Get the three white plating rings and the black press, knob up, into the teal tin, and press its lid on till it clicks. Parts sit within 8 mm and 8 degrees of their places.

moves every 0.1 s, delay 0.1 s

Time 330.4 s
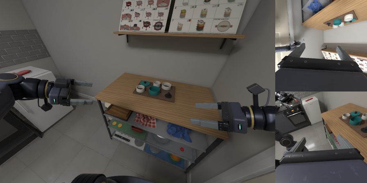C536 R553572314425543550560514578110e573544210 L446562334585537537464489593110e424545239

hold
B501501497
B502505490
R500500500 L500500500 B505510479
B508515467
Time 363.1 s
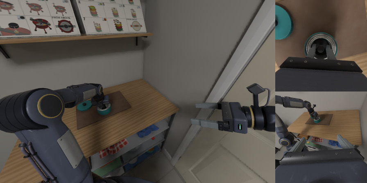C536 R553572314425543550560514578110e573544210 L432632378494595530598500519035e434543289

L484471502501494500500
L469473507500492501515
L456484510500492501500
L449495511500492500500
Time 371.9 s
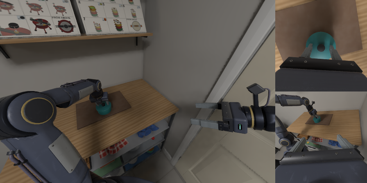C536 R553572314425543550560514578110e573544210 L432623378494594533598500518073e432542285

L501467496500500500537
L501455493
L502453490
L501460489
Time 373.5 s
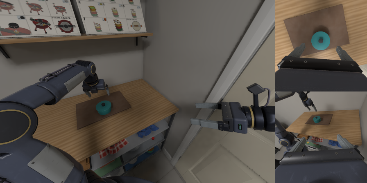C536 R553572314425543550560514578110e573544210 L433597373494594533598500518110e429541276

done
